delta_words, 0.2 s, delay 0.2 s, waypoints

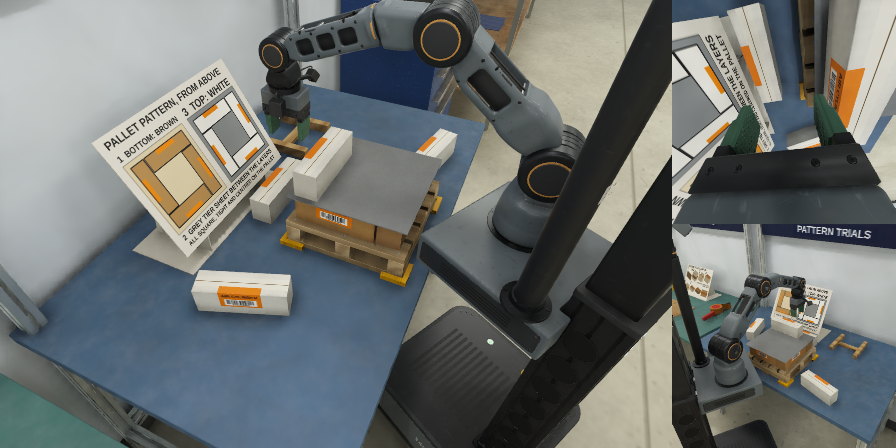R -111 550 878, 1 100 0, 91 -1 -41, 67. Base. Camera 791, 0 70 71, 100 0 0

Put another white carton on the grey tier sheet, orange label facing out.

R left 37 down 84 away 23 tipaway 0 B500500500
